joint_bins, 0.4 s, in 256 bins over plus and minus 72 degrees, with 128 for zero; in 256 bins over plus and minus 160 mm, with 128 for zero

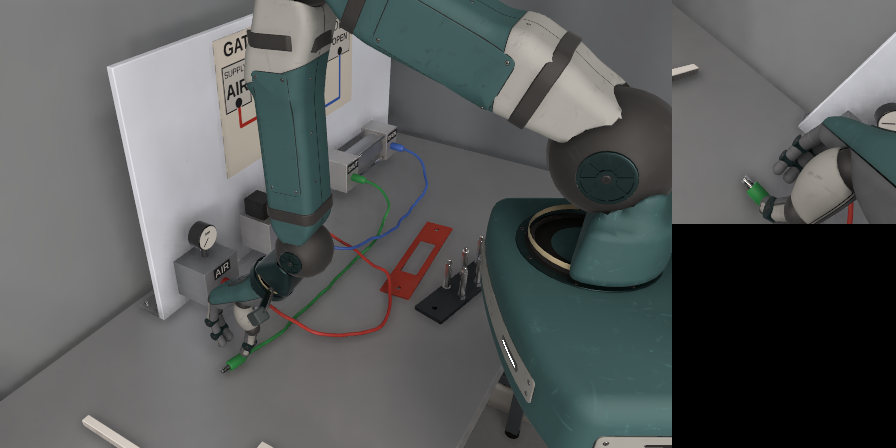R joints 27 59 125 -41 8, 465 -181 44, 5 7 -100, 84 -55 1, 26, tips 15 27 124, 21 67 125, 4 69 125. Torso joints 860. Base. Camera 306 497 713, 1 -83 -55, -100 -1 0

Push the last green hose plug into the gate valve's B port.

128 135 123 125 128 74 128 128 128 128 127 129 128 128 128 128 128 128 128
